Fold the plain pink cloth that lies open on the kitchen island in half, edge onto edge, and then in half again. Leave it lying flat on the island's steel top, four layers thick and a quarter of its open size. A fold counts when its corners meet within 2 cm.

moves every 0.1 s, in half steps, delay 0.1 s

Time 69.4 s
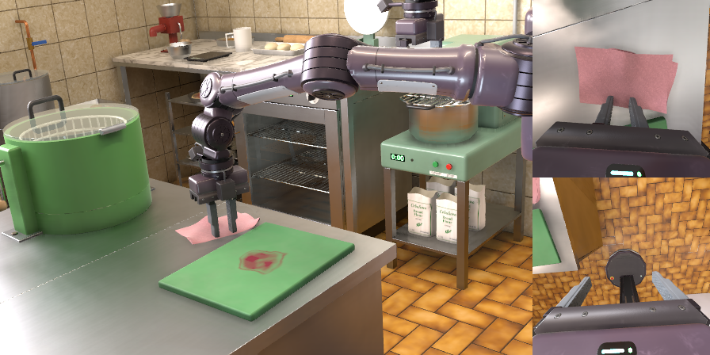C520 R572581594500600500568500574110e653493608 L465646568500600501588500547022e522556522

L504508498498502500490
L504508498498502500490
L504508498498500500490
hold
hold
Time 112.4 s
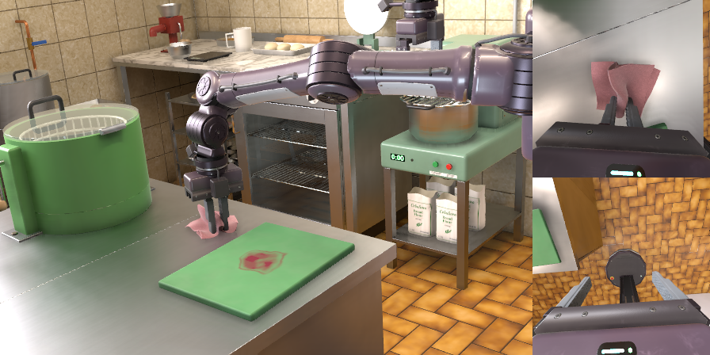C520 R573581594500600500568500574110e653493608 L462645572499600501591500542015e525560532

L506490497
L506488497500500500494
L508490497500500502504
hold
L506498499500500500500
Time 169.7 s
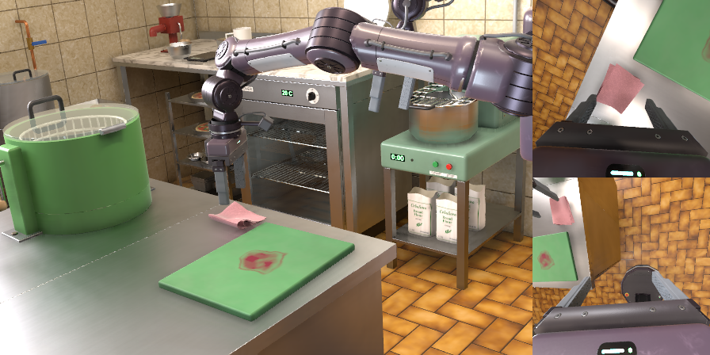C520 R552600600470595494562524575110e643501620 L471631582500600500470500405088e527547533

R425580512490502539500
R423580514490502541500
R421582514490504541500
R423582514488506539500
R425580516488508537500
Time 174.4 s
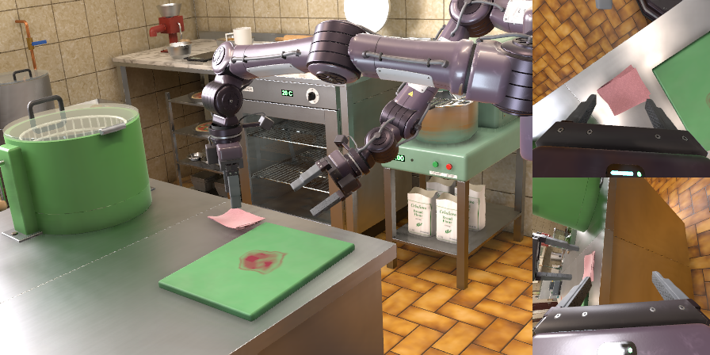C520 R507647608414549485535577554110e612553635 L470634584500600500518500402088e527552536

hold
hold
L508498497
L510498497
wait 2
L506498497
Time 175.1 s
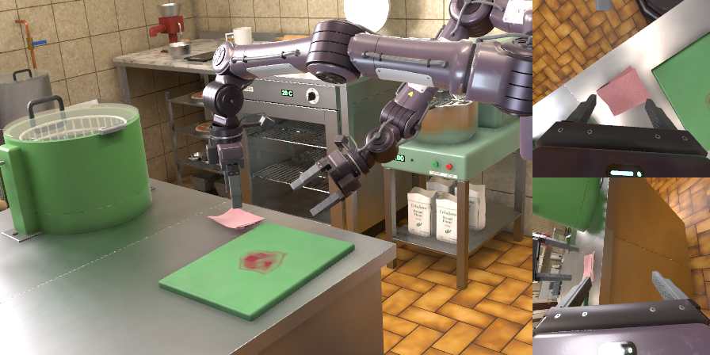C520 R507647607414549485535577554110e612553635 L471634584500600500518500402088e527552535

hold
R506494499 L508496497500500500522
R522480498503498494500 L513478491500504500500
R540460494509494487500 L520458484500506500500
R553444490512492481500 L528440479500508502500e498454466
R561438488512492477500 L532432477500510500500e505446467
R563434487511492475500 L530430475500512500500e509446473
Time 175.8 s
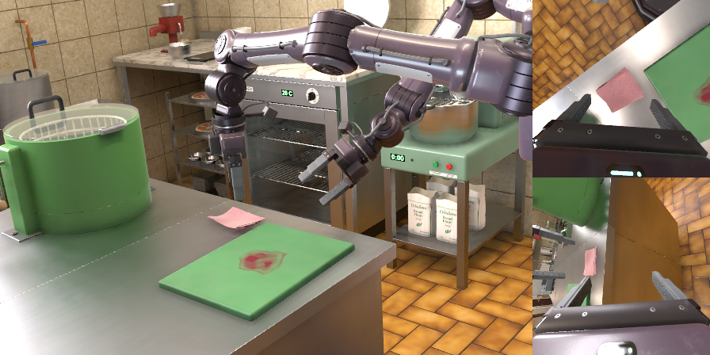C520 R516638606421559485540569561110e618535634 L474624581499600500513500401110e526542525

R561436490511492473500 L528434477500512500500e510452481
R551446491509494475500 L524444481500508500500e513458487
R542458494506496481500 L521456486500506500500e511468493
R524478497503498490500 L513474491e506484503
R508492501
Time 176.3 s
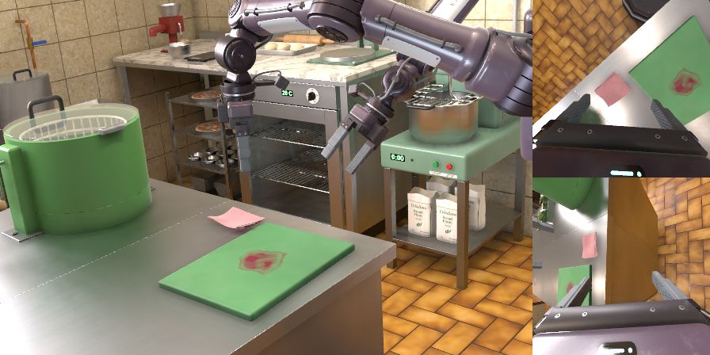C520 R529624603435575487549554568110e627518629 L480609576499600501504501400110e529531519

hold
hold
hold
hold
R506496497 L504496500
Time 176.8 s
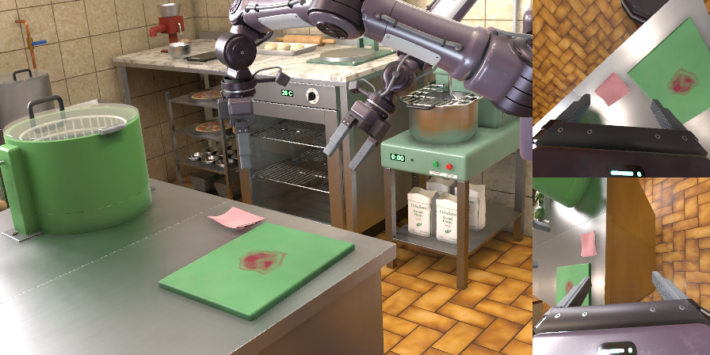C520 R529624604436576487550554568110e627518629 L480609576500600500504500400110e529531518

R504496498 L502496502
hold
hold
hold
hold
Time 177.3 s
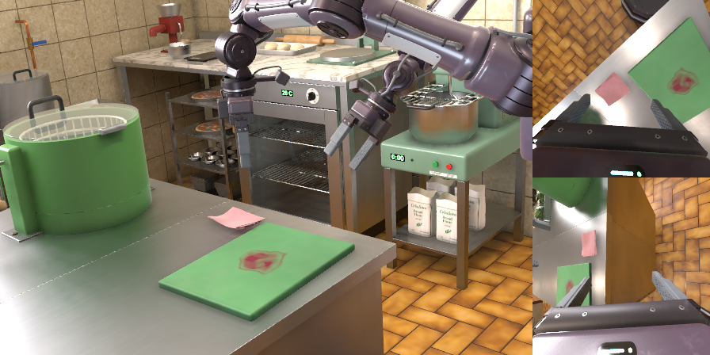C520 R529623603436576487550554568110e627518629 L480609576500600500504500400110e529531519

hold
hold
hold
hold
hold
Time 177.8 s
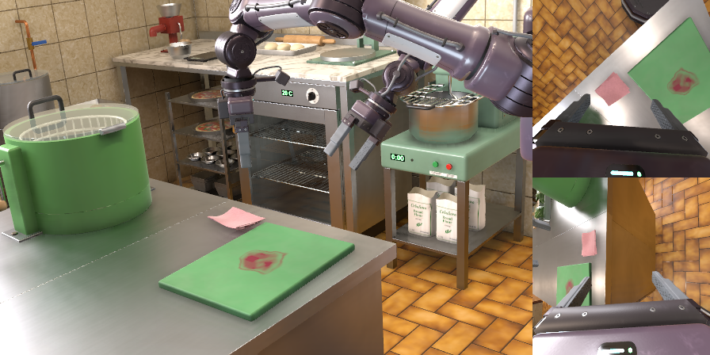C520 R529623603436576487550554568110e627518629 L480609576500600500504500400110e529531519

hold
hold
hold
hold
hold
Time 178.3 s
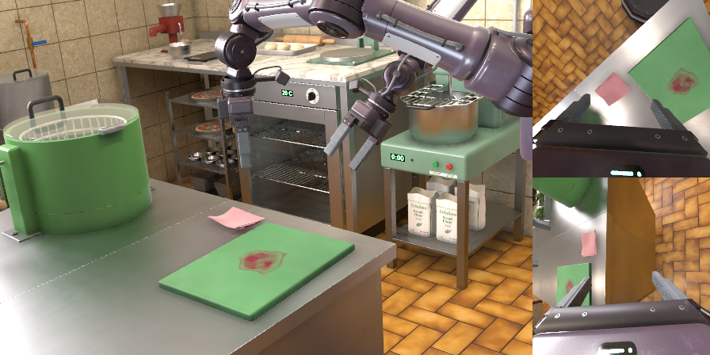C520 R529623603436576487550554568110e627518629 L480609576500600500504500400110e529531519

done
